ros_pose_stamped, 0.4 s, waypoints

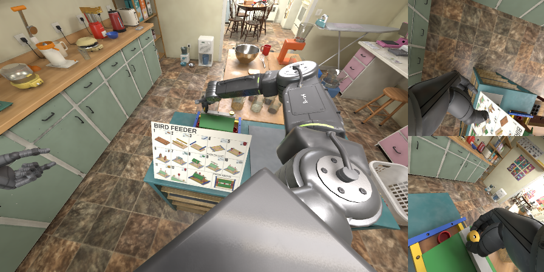R 597 -393 168, 0 0 -100, 93 -36 0, 18, tips 13 23 104, 20 54 105, 5 55 105, -8 36 47, -18 35 42. L 505 201 356, 22 -89 -40, 2 -41 91, 25, tips 13 -13 105, 13 -66 106, 6 -37 62, -8 -34 56, -18 -33 50. Base. Head -35 52. Camera 116 -44 683, 50 -35 -79, -57 -82 0
right_pose: {position: {x: 0.5974, y: -0.3927, z: 0.1678}, orientation: {x: -0.823, y: -0.567, z: 0.001, w: 0.001}}
right_gripper: {position: 0.0184}
right_thumb: {thumb_x: 0.0135, thumb_y: 0.0233, thumb_z: 0.1042}
right_index: {index_x: 0.0198, index_y: 0.0539, index_z: 0.1050}
right_middle: {middle_x: 0.0050, middle_y: 0.0546, middle_z: 0.1049}
right_ring: {ring_x: -0.0085, ring_y: 0.0357, ring_z: 0.0469}
right_little: {little_x: -0.0183, little_y: 0.0354, little_z: 0.0423}
left_pose: {position: {x: 0.5046, y: 0.2014, z: 0.3555}, orientation: {x: 0.834, y: 0.067, z: 0.089, w: 0.541}}
left_gripper: {position: 0.0253}
left_thumb: {thumb_x: 0.0129, thumb_y: -0.0131, thumb_z: 0.1045}
left_index: {index_x: 0.0129, index_y: -0.0655, index_z: 0.1057}
left_middle: {middle_x: 0.0055, middle_y: -0.0366, middle_z: 0.0624}
left_ring: {ring_x: -0.0084, ring_y: -0.0338, ring_z: 0.0556}
left_little: {little_x: -0.0176, little_y: -0.0332, little_z: 0.0499}
base: {forward: 0.0000, left: 0.0000, turn_left: 0.000}
head: {pan: -0.611, tilt: 0.906}

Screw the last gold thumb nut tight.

right_pose: {position: {x: 0.5983, y: -0.3921, z: 0.1681}, orientation: {x: -0.878, y: -0.478, z: 0.001, w: 0.001}}
right_gripper: {position: 0.0034}
right_thumb: {thumb_x: 0.0143, thumb_y: 0.0382, thumb_z: 0.1002}
right_index: {index_x: 0.0188, index_y: 0.0478, index_z: 0.1030}
right_middle: {middle_x: 0.0050, middle_y: 0.0475, middle_z: 0.1028}
right_ring: {ring_x: -0.0090, ring_y: 0.0351, ring_z: 0.0474}
right_little: {little_x: -0.0180, little_y: 0.0354, little_z: 0.0423}
left_pose: {position: {x: 0.5046, y: 0.2018, z: 0.3553}, orientation: {x: 0.834, y: 0.068, z: 0.088, w: 0.541}}
left_gripper: {position: 0.0254}
left_thumb: {thumb_x: 0.0130, thumb_y: -0.0130, thumb_z: 0.1045}
left_index: {index_x: 0.0129, index_y: -0.0656, index_z: 0.1057}
left_middle: {middle_x: 0.0055, middle_y: -0.0365, middle_z: 0.0625}
left_ring: {ring_x: -0.0084, ring_y: -0.0338, ring_z: 0.0550}
left_little: {little_x: -0.0175, little_y: -0.0332, little_z: 0.0499}
base: {forward: -0.0001, left: -0.0001, turn_left: 0.000}
head: {pan: -0.608, tilt: 0.907}
